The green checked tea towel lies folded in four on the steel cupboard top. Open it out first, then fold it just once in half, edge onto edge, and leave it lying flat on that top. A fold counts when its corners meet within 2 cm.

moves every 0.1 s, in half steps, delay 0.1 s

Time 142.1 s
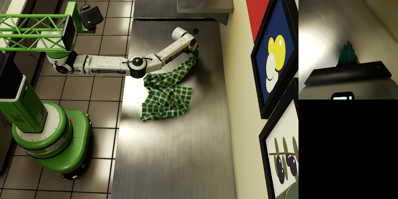C557 R560857564547586519573473437003e473802495

R527506543504504493500
R523502533
R516502523503502497500
hold
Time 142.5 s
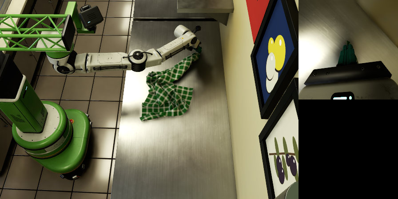C557 R565859571550584520571473435003e472802506

hold
R500498500
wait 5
R500498500500500500531
hold
hold
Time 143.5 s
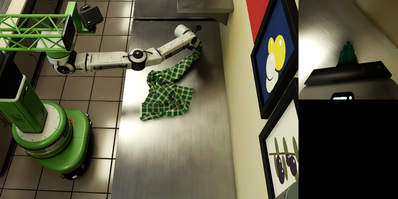C557 R565858571551584520571473435003e472803506

hold
R500500500
hold
hold
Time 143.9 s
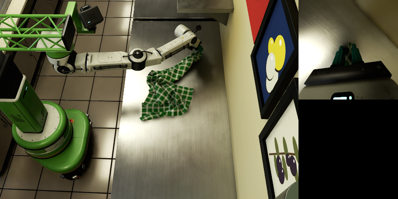C557 R565859571551584520571473435034e472803507

hold
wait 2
R493484496499500501500
R485468490497498503500
R473452471491490508500
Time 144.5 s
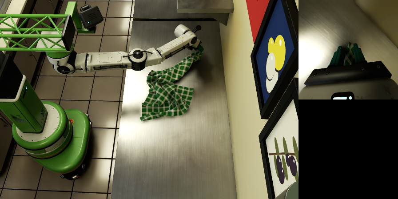C557 R564857571550584519571473435034e473801504

R463448452483482514500
R459450429475472518500
R455458416472464523500
R455462408472460526500
